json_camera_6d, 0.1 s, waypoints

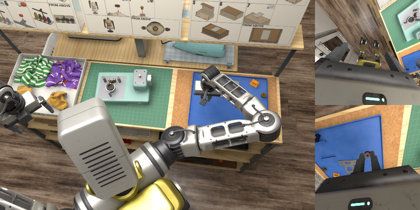R 220 -31 1216, 7 40 91, -99 -7 10, 18. L -414 50 900, 6 40 91, 80 -57 20, 110. Base. Camera 1236, -7 -41 -91
{"right": {"position": [0.220, -0.031, 1.216], "rotation": [-0.111, 0.911, -0.396, -0.992, -0.075, 0.105], "gripper": 0.018}, "left": {"position": [-0.414, 0.050, 0.900], "rotation": [-0.601, -0.714, 0.360, 0.797, -0.571, 0.197], "gripper": 0.110}, "base": [0.000, 0.000, 0.000]}

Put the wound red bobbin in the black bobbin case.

{"right": {"position": [0.128, -0.052, 1.217], "rotation": [-0.154, 0.906, -0.395, -0.986, -0.114, 0.123], "gripper": 0.000}, "left": {"position": [-0.413, 0.049, 0.901], "rotation": [-0.601, -0.713, 0.360, 0.797, -0.572, 0.197], "gripper": 0.110}, "base": [-0.001, 0.000, 0.000]}
